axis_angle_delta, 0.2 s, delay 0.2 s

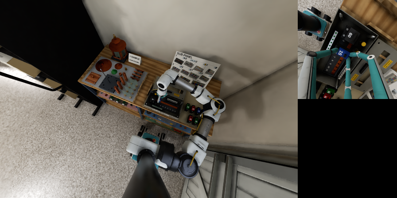R 463 45 118, 1 -2 -100, 100 -3 1, 30, tips 0 -40 200, 8 8 201, -8 8 201. Base. Camera 91 16 988, 35 14 -93, 36 -93 0

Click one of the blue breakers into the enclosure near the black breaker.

position: 0.0 0.0 -2.5; rotation: 0.98 0.05 0.20 0.1; gripper: 1.5; thumb: 0.0 2.6 -0.5; index: -1.1 -1.8 -0.7; middle: 1.1 -1.8 -0.6
base: 0.0 0.0 0.0
